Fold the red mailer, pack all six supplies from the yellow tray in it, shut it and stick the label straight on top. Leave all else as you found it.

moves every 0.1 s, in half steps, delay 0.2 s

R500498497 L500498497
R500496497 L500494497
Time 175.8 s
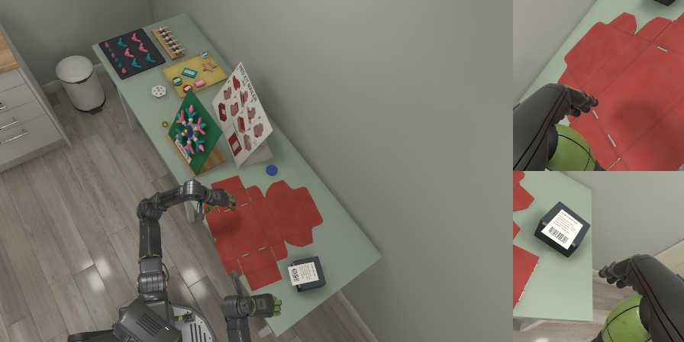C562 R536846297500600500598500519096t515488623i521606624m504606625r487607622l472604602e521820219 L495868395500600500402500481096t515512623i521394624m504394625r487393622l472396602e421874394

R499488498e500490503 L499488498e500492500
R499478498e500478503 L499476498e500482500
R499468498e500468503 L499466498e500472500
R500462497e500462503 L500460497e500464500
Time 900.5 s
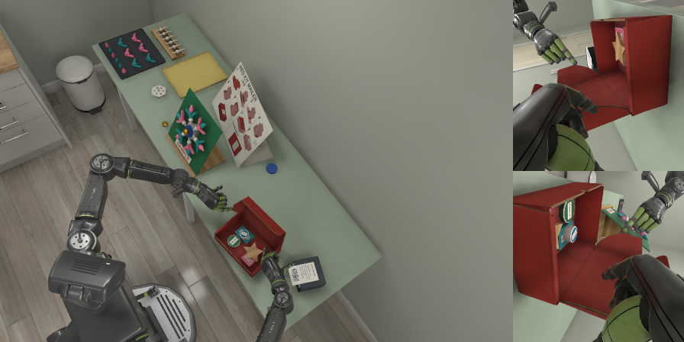C562 R554862344546553571416500554072t515488623i515605624m506544575r490540566l479539559e520815234 L500862405577553536458500591067t515512623i516403626m506457574r490460566l479461560e380826418

Li500500501
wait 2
Li500499499
Li500497499
Li500495498
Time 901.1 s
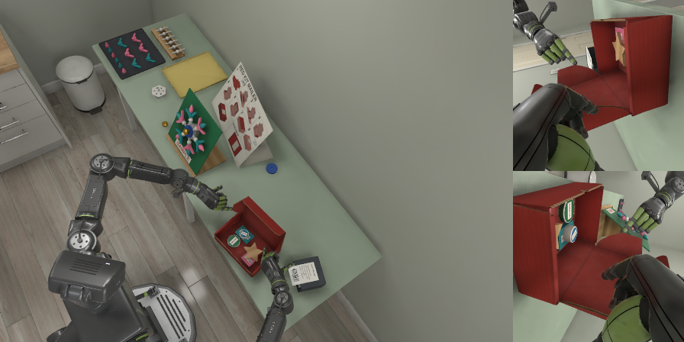C562 R554862344546553571416500554072t515488623i515605624m506544575r490540566l479539559e520815234 L500862405577553536458500591066t515512623i516404627m506457574r490460566l479461560e380826418

hold
Li500496499
R498498497
R497494492 L493496500i499499500
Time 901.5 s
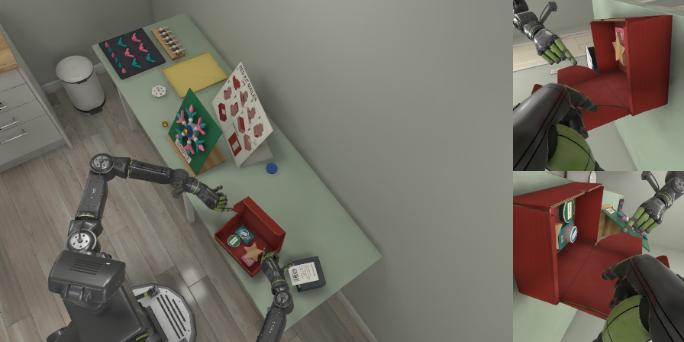C562 R554862344546553571416500554072t515488623i515605624m506544575r490540566l479539559e520815234 L500862405577553536458500591068t515512623i516401625m506457574r490460566l479461560e380826418

R496490488 L488496504
R497486485 L482494506
R497482482 L479490505497498500500
R499476481502502506500 L478480501489496498500i500498499
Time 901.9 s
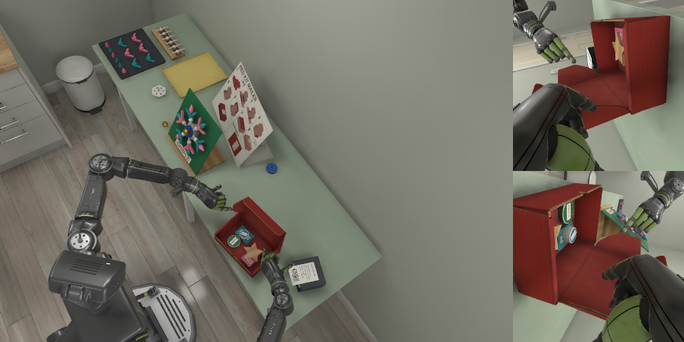C562 R554861343546553571416499554072t515488623i515605624m506544575r490540566l479539559e520814233 L499861406577553536458500591068t515512623i515400625m506457574r490460566l479461560e379826418

R499474481504502512500 L481472494482494496500i500495499
R501470480506502518500 L482466486478494496500
R502466482507504524500 L482462481474492494500
R498464484508506529500 L485462479471490494500
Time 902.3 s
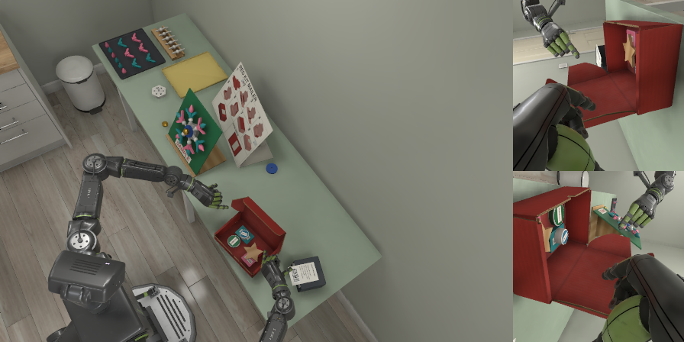C562 R554857339543554572417493555072t515488623i515605624m506544575r490540566l479539559e519813229 L495857406577555533455509589070t515512623i515396624m506457574r490460566l479461560e374826417

R496464488508506529500 L491462477471490494500
R497462492509506530500 L499462478471492494500
R495462496509506530500 L504462482471492494500
R493462500508506529500 L510462483471490494500
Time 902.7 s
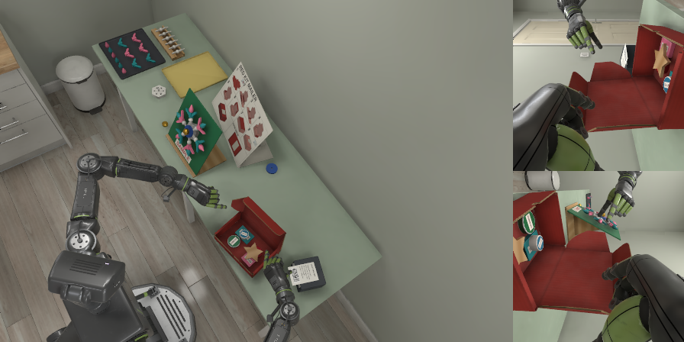C562 R554849336535558574423473557072t515488623i515605624m506544575r490540566l479539559e518813226 L492849401577558526450530581071t515512623i515395624m506457574r490460566l479461560e370825417

R492460503508506529500 L513460481471490494500
R493462507509506530500 L516462481471492494500
R496464512509506530500 L520464483471492494500
R501470522508506529500 L529470489473490492500
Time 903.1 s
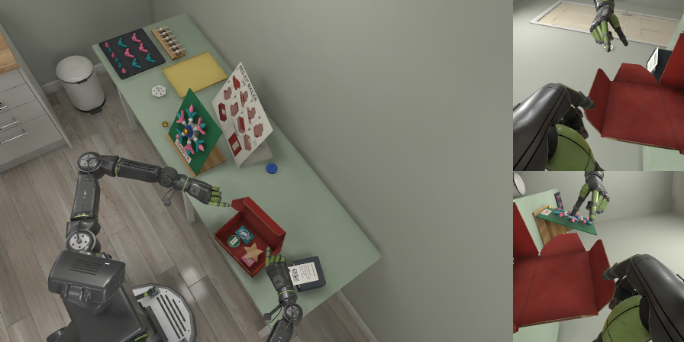C562 R552841337525560576434453558072t515488623i515605624m506544575r490540566l479539559e518812225 L495841397578559519446549569071t515512623i515395624m506457574r490460566l479461560e370823417

R504476529508506529500 L537474493474490494500
R509482537511506529500 L540480498472490495500i500499500
R512486541510506527500 L538484502474490494500
R510488535508504521500 L531488502478492493500
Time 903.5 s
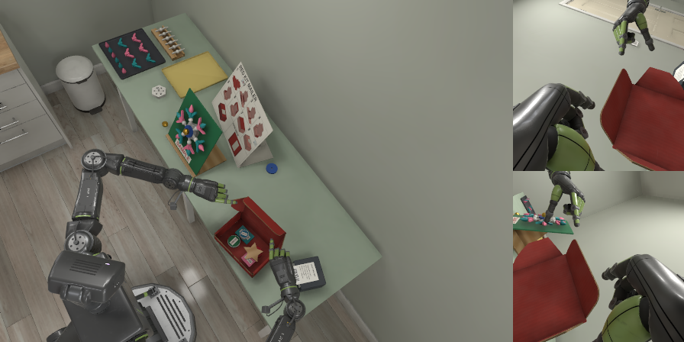C562 R553835342514560579449436558072t515488623i515605624m506544575r490540566l479539559e519813229 L502835395580559511445564553071t515512623i515395624m506457574r490460566l479461560e376818417

R504490527506504515500 L522492504485496496500e523518501
R499494513503502508500 L510494500492498499500e513518501
Re500496507 Le504506499
hold
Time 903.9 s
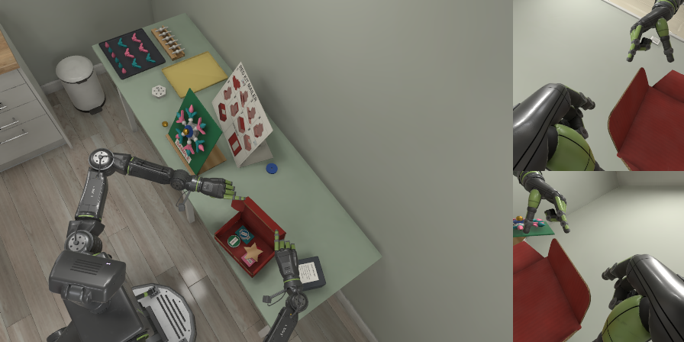C562 R555834350508557582461426555072t515488623i515606624m506544575r490540566l479539559e521816236 L509834396581558506445573540071t515512623i515395624m506457574r490460566l479461560e383816417

hold
hold
hold
hold
hold
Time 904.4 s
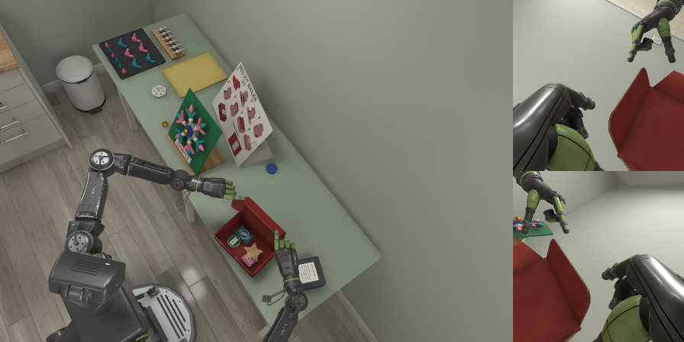C562 R554834350508557582461426555072t515488623i515606624m506544575r490540566l479539559e521815237 L509833396581558506445573540071t515512623i515395624m506457574r490460566l479461560e383816417

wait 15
Li501499500m500500503
Li503499500m499499518r500503509l500500502
Li505499500m498479540r498490538l501501522
Li505500500m498446545r497462553l498480545
Lm499447529r497435541l491446542
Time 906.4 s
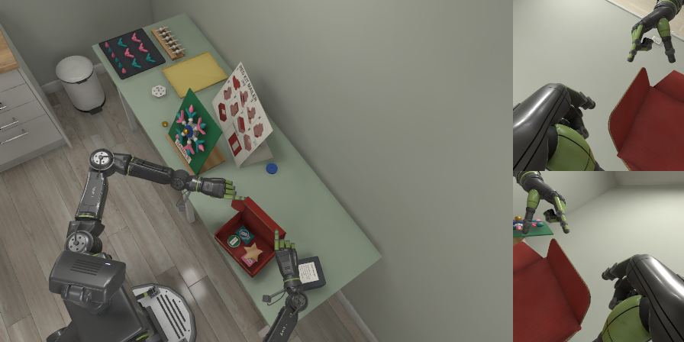C562 R554834350508557582461426555072t515488623i515606624m506544575r490540566l479539559e521815237 L509833396581558506445573540071t515512623i516395624m506457581r490461568l479461560e383816417

Lm500464509r499444516l492441520
Lm500482500r501474501l495457497
Lr501489498l501484494
Lr500495499l501492496
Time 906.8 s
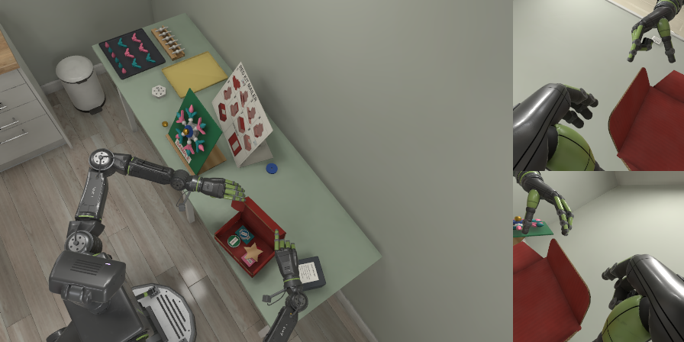C562 R554834350508557582461426555072t515488623i515606624m506544575r490540566l479539559e521815237 L509834396581558506444573540096t515512623i521395624m504403626r487404623l472414610e383816417

hold
hold
Ri502500500m500501511r500499505l500499501
Ri504500500m499509531r499501525l502497513
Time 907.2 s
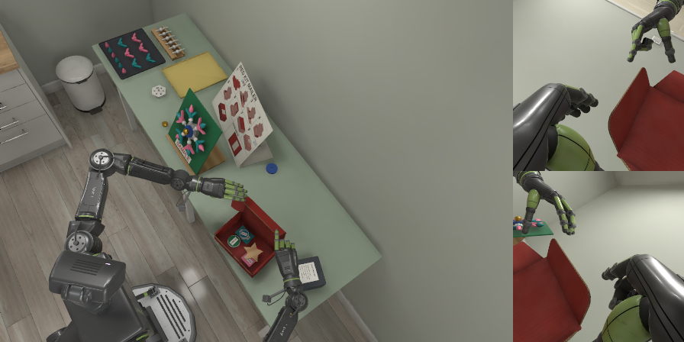C562 R554834350508557582461426555072t515488623i515606624m506544575r490540566l479539559e521815237 L509833396581558506445573540096t515512623i521395624m504394625r487393621l472396603e383816417

Ri505501500m498538546r496527550l499509538
Ri504503499m498559536r497558548l493542546
Rm499551517r499558527l491562528
Ri501503499m500524502r501540504l495552504
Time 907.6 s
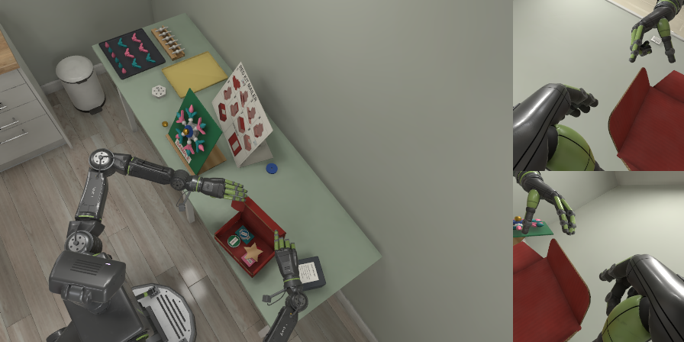C562 R554834350508557582461426555076t515488623i519602625m505554608r489543596l480536577e521815237 L509833396581558506445573540096t515512623i521395624m504394625r487393621l472396603e383816417

Rm500509500r501517498l499526494
Rl500510496
Rm500503500l500504498
hold
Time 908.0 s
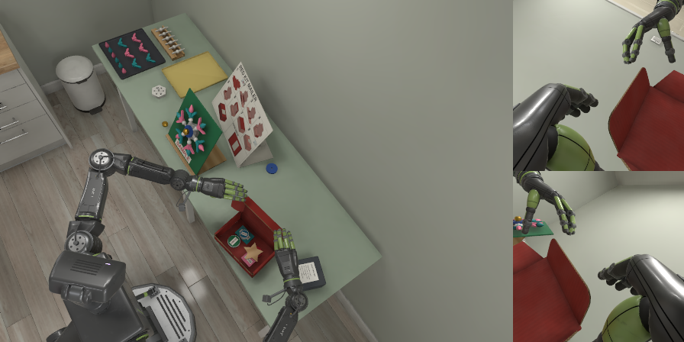C562 R554834350508557582461426555096t515488623i521603625m504604625r488604622l472600604e521815237 L509833396581558506445573540096t515512623i521395624m504394625r487393621l472396603e383816417

hold
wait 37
R498502504t500501501i500501500m500498500r500499500 L503504500499500498500t500499501i500501501m500501500r500501500l499500500
R499508508501500502500t500504501i500499500m500496500r500497500l500498501 L508508501t500497501i500503501m500504500r500504500l500502501
R502514516504502502500t500510503i500497501m500498500 L515516504499500496500
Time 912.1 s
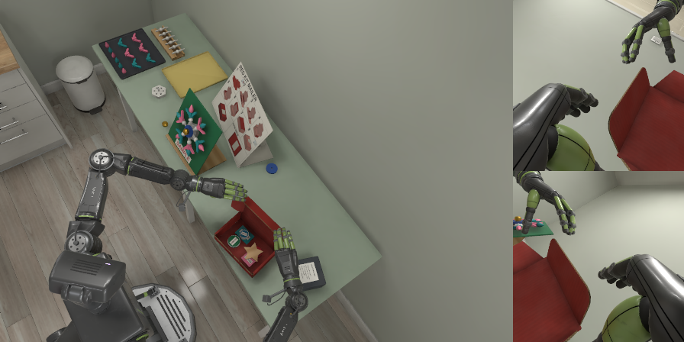C562 R554834350508557582461426555096t515488623i521604625m504607625r488606622l472604602e521815237 L509833396581558506445573540096t515512623i521395624m504394625r487393621l472396603e383816417

R504516519504502502500t500505501i500496500m500496500r500496500l500498501 L520516503498500494500t500495501i500505501m500505500r500505500l500502501
R505518521504502502500t500507502i500495501m500498500l500498501 L520520503497498495500t500492502i500505501m500501500
R503514522504500502500t500515503i500492502m500496501r500495500l500496502 L522514504t500496500m500504500r500505500l500501501
R504514519504500502500t500501500i500498500m500495500l501500500 L520514501499500496500t500493501i500504500m500502500
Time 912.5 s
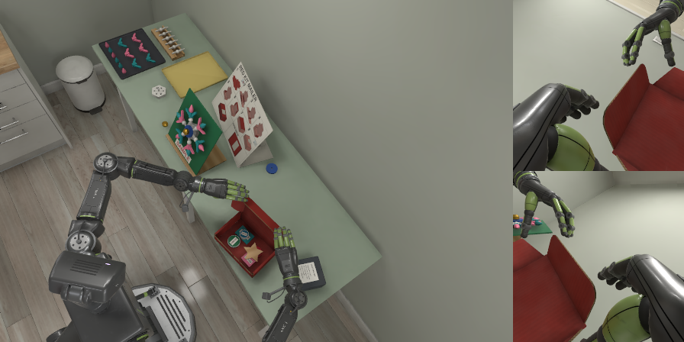C562 R555837353508556582463425554093t515495625i521601626m504603625r488603622l472602604e521818240 L512837397583556506446575539095t515508624i521399625m504398625r487398621l473401605e386825417

R502516516504502502500l500501500 L518514497498500497500t500482502i500509502m500506501
R496510512l500501500 L515508490t500496500i500501500m500502500
R491504509497500500500l500498501 L510498486500496503500t500489500i500505500m500504500
R488500504493500497500t500499500i500499500m500499500l500497502 L504496482502496506500t501484499i500508500m500505499r500504500l500504502
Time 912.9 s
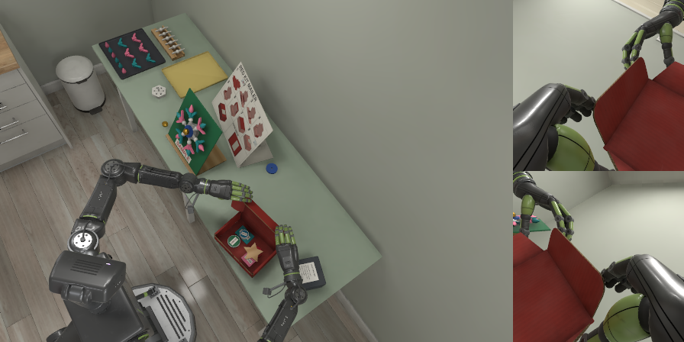C562 R556840358507554584464423553083t515499626i521596626m504597625r488598622l472601604e522822245 L517841397584554505448577537079t515498626i521406626m504402625r488402621l473402606e390834416

R485498503493500497500t501513502i500493501m500495500r500494500l500493503 L502496486502494506500t501510499i500496499m500499500r500500501l499500500
R483498504494502499500t501524502i500487501m500492500 L504498482500494507500t501517498r500499500l500499500
R485498506494502499500i500490501m500494500 L507498485501494509500t501521497
R485496506494502499500t501507500i500497500r499497500l500499500 L506500484501496509500t502512497
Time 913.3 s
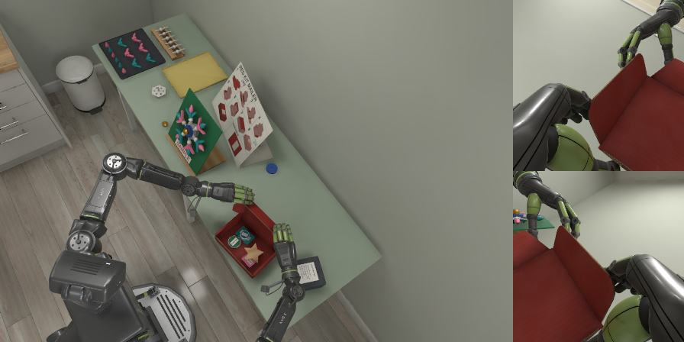C562 R554841359508557582464425555083t514497626i521594626m504595625r488596622l472596606e522820245 L519841395582557508445575536065t514489626i521411627m504407625r488404622l472404607e393820417

R483496507494502499500t501495499i500502499r499496500 L504500482
R480498507494500499500t501492499i500503499m500501500l499500500 L504498482501502504500
R481500504496496498500t501485498i500511499m500508500r500507500l499510496 L504500482502504503500t503498501
R480502499498492497500t502486497 L502500482504506502500t503496501
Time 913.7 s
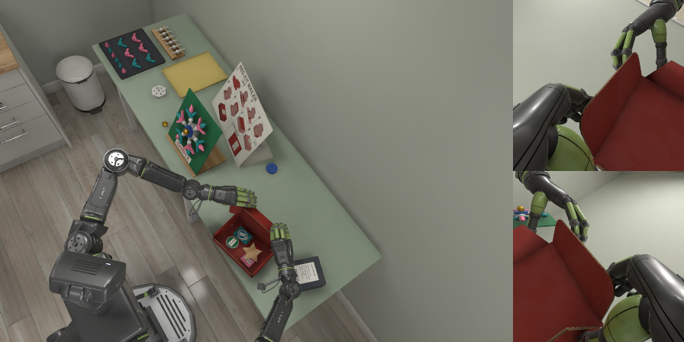C562 R552842361510560579464428559063t514510627i521586626m504590625r487590622l473588609e522818244 L521841392579561510440572535092t513511622i521403626m504403625r487403621l472402606e397809415

R483502493499490496500t503488498m500505500 L496502481504510502500t504494502
R485502489499488496500t503494498i500501500 L491502480503512500500t504494502
R484502487499486496500 L487502482504512499500t504493502
R484502487499486496500t503501500 L486504483504514499500t504493502
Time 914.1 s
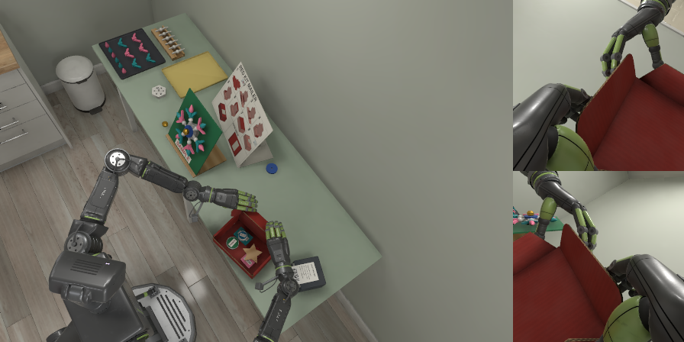C562 R548842361507562578459430559089t513493624i521597626m504597625r487597622l473595607e522817244 L521842388577563508440569540091t514510623i521403625m504403625r487403621l472402606e399809414

R484504487501488494500t503503501 L486506483504514499500t504493501
R484506487501488494500t503504501 L487506485503512498500t503493501
R484506487502488496500t503504501 L487506485503510498500
R484508487502490496500t503505501 L485506486505508497500t503495501
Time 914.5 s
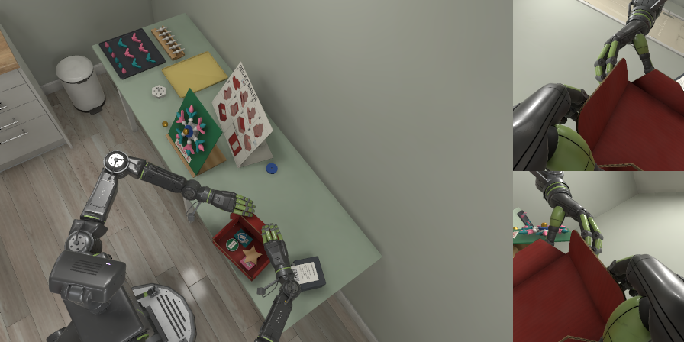C562 R545843358502562579451432555091t514491623i521597626m504597625r487597622l473595607e522817244 L518843385578563503444568548087t515505624i521403625m504403625r487403621l472402606e396817416

R484508487502492496500 L487506485505508497500
R486506490502492496500t503505502 L490506485503508498500
R488506494i501500500 L490504490503506498500
Rt503505502 L495502493
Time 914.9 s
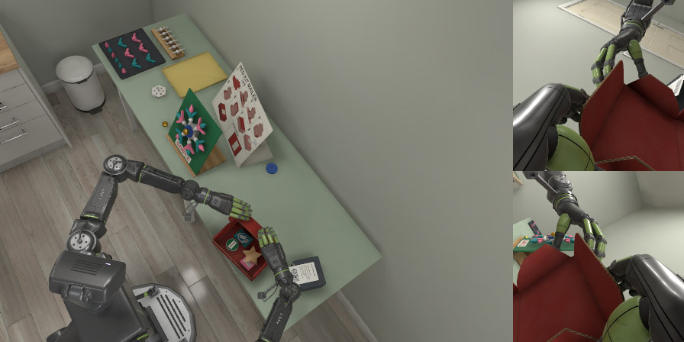C562 R542845355499561579445433550088t515494623i520597626m504597625r487597622l473595607e522818243 L516845382579561500448566554084t516502624i521403625m504403625r487403621l472402606e393827417

R497502500500498500500t502505501 Lt502498501
L499500496499500498500
Lt502499500
R496500501t502504500i501499500
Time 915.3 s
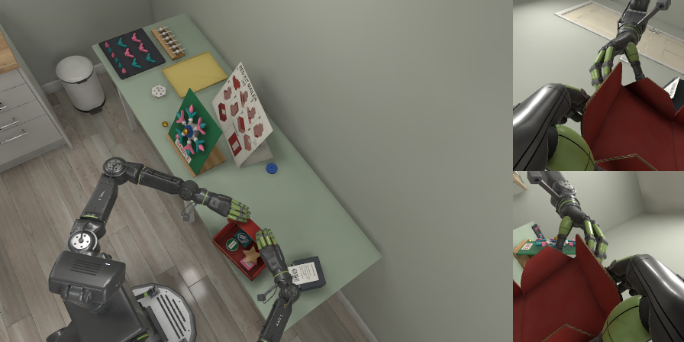C562 R541845354498560580443434548087t516496625i521598625m504597625r487597622l473596607e522818242 L514845381579561499450566556084t516502625i521403625m504403625r487403621l472402606e392830416

Lt502499500
hold
hold
R494500499500498500500t501504501i501498500 L498500494
